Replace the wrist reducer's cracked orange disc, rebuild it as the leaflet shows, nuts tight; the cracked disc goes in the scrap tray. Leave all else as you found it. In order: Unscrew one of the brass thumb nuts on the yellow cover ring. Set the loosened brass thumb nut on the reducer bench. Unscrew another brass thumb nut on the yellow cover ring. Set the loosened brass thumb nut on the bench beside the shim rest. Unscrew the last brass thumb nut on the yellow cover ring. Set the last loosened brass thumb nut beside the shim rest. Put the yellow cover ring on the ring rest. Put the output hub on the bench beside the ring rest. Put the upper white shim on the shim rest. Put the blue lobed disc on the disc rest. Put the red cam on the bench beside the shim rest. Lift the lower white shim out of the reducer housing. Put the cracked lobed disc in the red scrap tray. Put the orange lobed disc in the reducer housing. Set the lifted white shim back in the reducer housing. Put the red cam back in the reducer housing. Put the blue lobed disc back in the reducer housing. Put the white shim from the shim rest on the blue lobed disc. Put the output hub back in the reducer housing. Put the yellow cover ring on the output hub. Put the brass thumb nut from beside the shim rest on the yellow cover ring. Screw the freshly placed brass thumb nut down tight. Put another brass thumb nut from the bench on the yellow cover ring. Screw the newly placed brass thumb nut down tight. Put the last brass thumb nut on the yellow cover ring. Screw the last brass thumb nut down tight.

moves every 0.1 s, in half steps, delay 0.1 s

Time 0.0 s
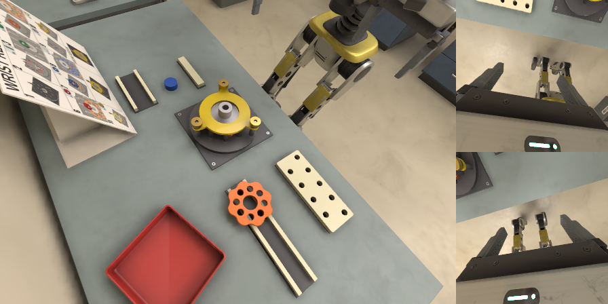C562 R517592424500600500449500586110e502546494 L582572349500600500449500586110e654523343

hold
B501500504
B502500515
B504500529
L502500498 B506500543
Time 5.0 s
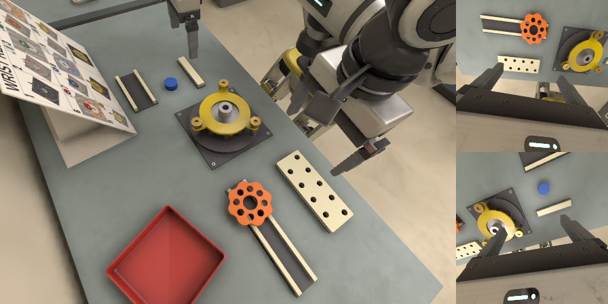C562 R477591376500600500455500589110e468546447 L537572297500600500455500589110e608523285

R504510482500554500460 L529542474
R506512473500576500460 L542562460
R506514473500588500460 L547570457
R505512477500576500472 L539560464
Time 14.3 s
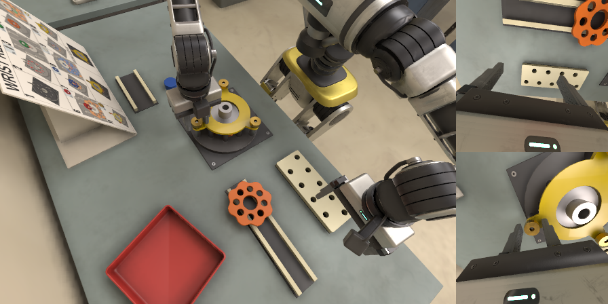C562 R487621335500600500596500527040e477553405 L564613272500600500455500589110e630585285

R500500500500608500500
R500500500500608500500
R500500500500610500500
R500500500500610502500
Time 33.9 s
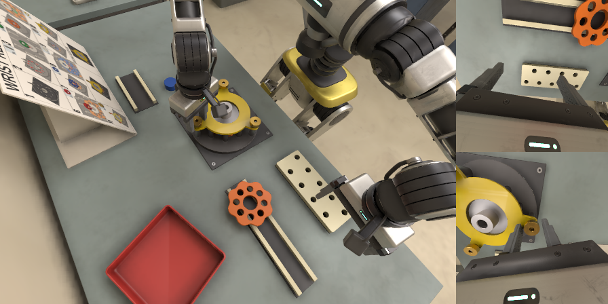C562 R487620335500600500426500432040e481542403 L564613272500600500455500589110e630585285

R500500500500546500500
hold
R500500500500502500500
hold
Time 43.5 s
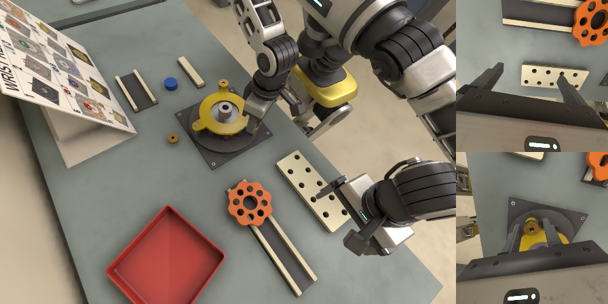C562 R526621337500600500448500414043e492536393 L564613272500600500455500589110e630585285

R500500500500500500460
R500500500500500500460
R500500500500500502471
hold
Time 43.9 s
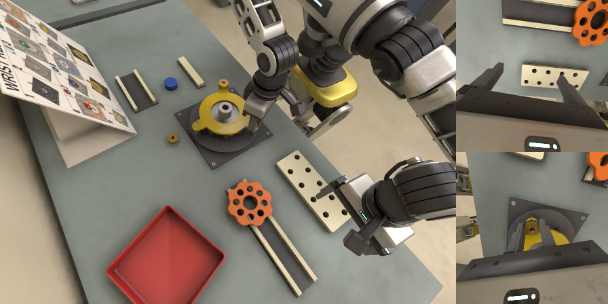C562 R526621337500600500448500414029e493536393 L564613272500600500455500589110e630585285

R498500500500494500500
R498500500500466500500
R498500500500434500500
R500500500500410500500
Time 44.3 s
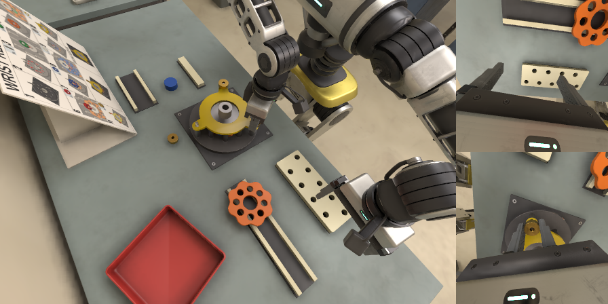C562 R526621337500600500472500404029e491537394 L564613272500600500455500589110e630585285

R498500500500398500500
R498500500500392500500
R498500500500392500500
R498500500500392500500
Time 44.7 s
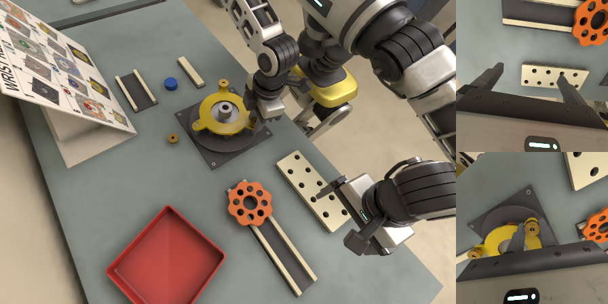C562 R526621337500600500550500413029e488543394 L564613272500600500455500589110e630585285

R498500498500392500500
R498500498500390500500
R500500498500390500500
R500500498500392500500e496512499
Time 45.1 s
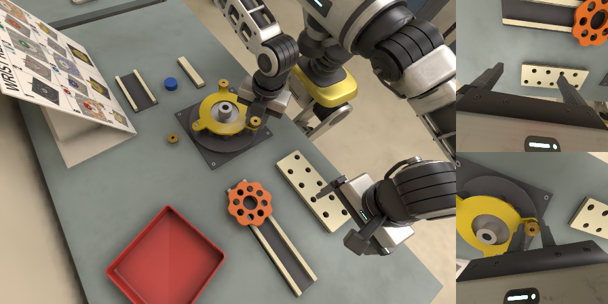C562 R525621337500600500598500479029e486547394 L564613272500600500455500589110e630585285

R500500498500392500500
R500500498500390500500
R500500498500390500500
R500500498500392500500
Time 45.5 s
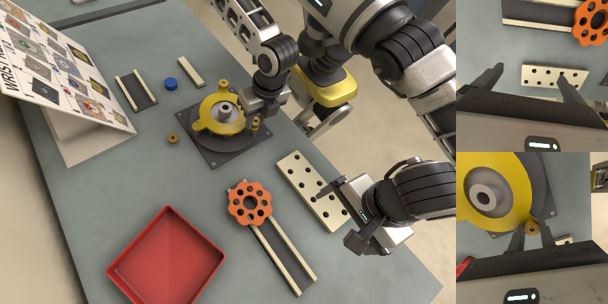C562 R525621337500600500581500558029e485550395 L564613272500600500455500589110e630585285

R500500498500392500500
R500500498500390500500
R500500498500390500500
R500500498500392500500
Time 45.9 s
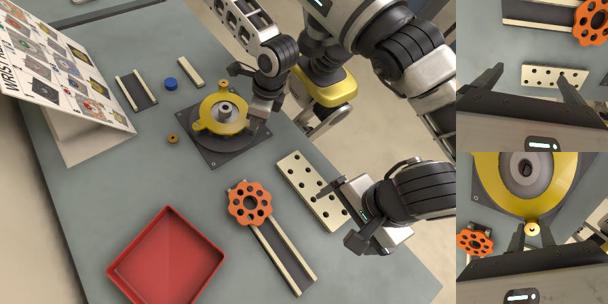C562 R525621337500600500511500599029e484554395 L564613272500600500455500589110e630585285

R500500498500392500500
R500500500500390500500
R500500500500390500500
R500500500500392500500
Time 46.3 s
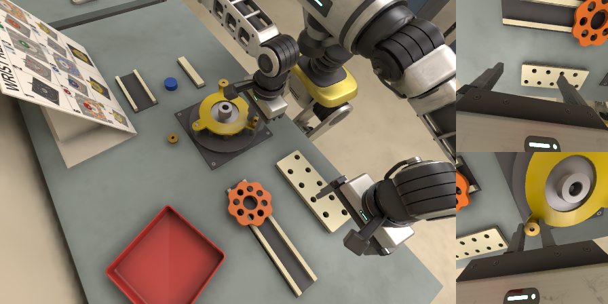C562 R525621337500600500434500575029e483556395 L564613272500600500455500589110e630585285

R500500500500392500500
R500500500500390500500
R500500500500392500500
R500500500500404500500
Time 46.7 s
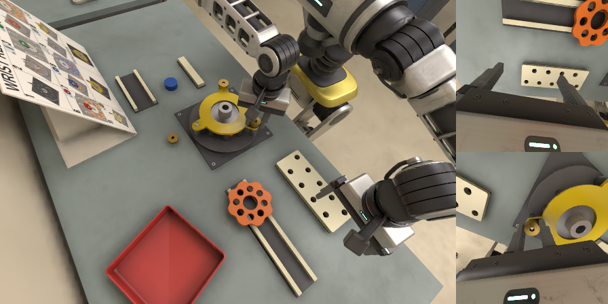C562 R525621337500600500400500502029e483558395 L564613272500600500455500589110e630585285

R500500500500426500511
R500500500500486500500
R500500500500550500500
R500500500500588500500e502484500
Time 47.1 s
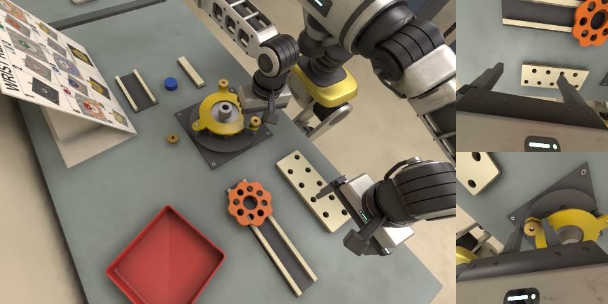C562 R525621337500600500401500490040e483558395 L564613272500600500455500589110e630585285

R500500500500604500500
R500500500500608500500
R500500500500608500500
R502500500500608500500
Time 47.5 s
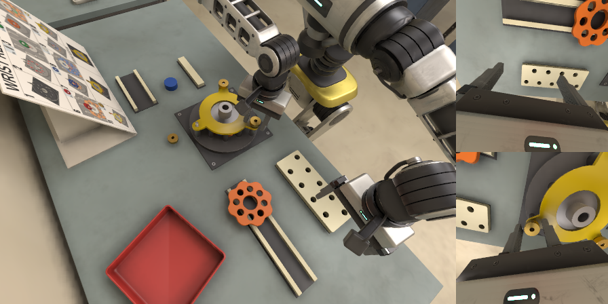C562 R525621337500600500424500565040e484555395 L564613272500600500455500589110e630585285

R502500500500610500500
R500500500500610500500
R500500500500608500500
R500500500500608500500
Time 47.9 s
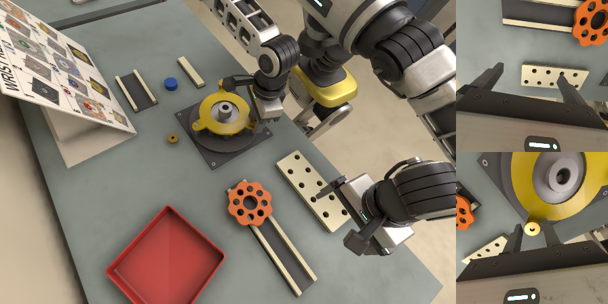C562 R525621337500600500497499600040e484554394 L564613272500600500455500589110e630585285

R500500500500608500500
R500500500498608500500
R500500500498610500500
R500500500500610500500
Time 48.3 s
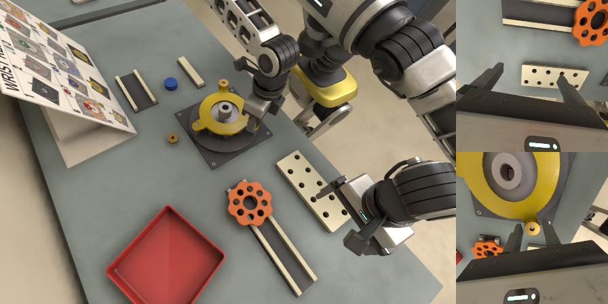C562 R525621337500600500572500569040e485551395 L564613272500600500455500589110e630585285

R500500500500608500500
R500500500500608500500e506478499
R500500500500608500500
R500498500500610500500
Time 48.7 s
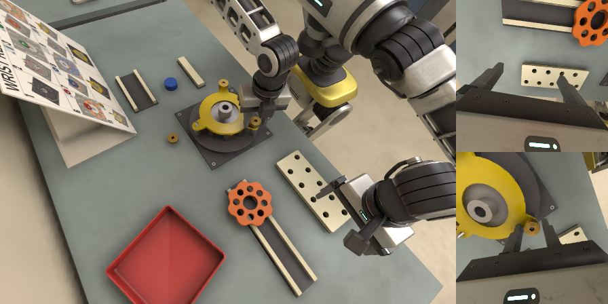C562 R525621337500600500600500493040e486547394 L564613272500600500455500589110e630585285

R500500500500610500500
R500500500500608500500
R500500500500608500500
R500500500500608500500
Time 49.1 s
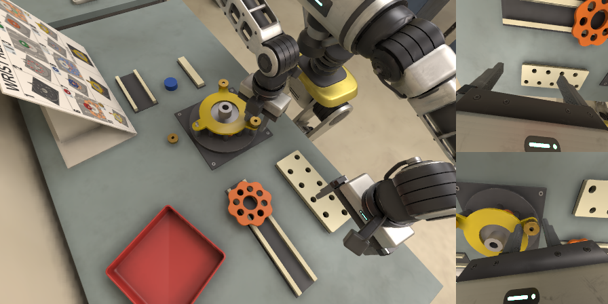C562 R525621337500600500562500421040e488543394 L564613272500600500455500589110e630585285

R500500500500608500500
R500500500500610500500
R500500500500608500500
R500500500500596500500e517474498
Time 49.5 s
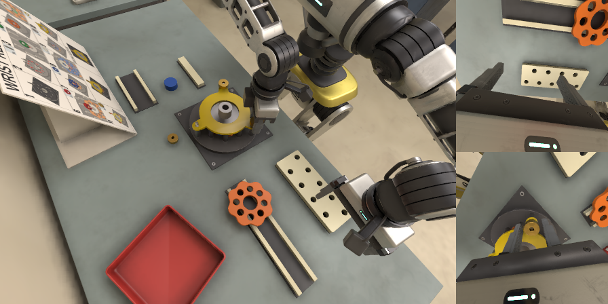C562 R525621337500600500484500401040e490539394 L564613272500600500455500589110e630585285

R500500500500580500500
R500500500500546500500
hold
hold
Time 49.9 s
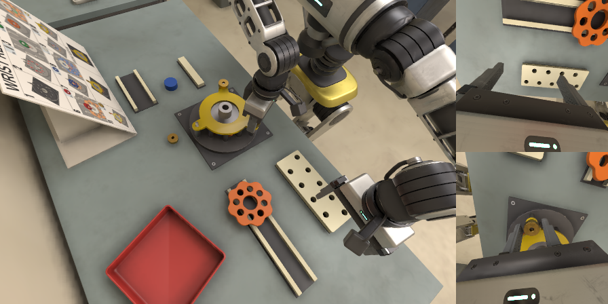C562 R525621337500600500448500414040e493535393 L564613272500600500455500589110e630585285

R500498500500466500460
R500498500500430500500
R500500500500408500500
R500500500500398500500
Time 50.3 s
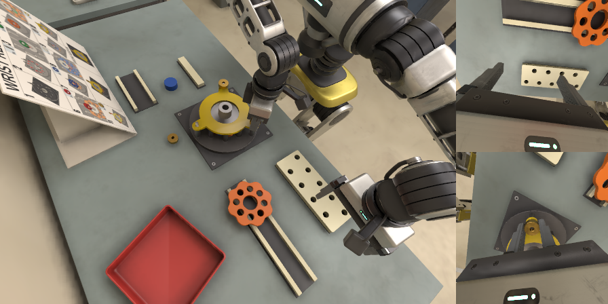C562 R525621337500600500491500400028e490538394 L564613272500600500455500589110e630585285

R500500500500392500500
R500500500500390500500
R500500500500392500500
R500500500500392500500
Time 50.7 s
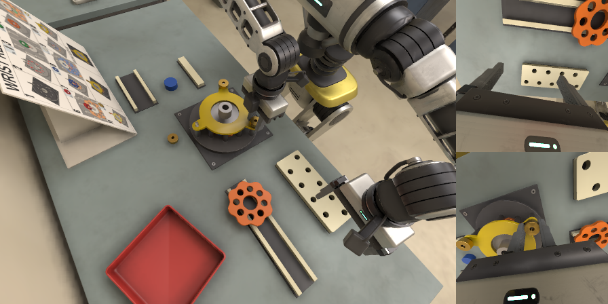C562 R525621337500600500567500426028e487544394 L564613272500600500455500589110e630585285

R500500500500390500500
R500500500500390500500
R500500500500392500500
R500500500500392500500
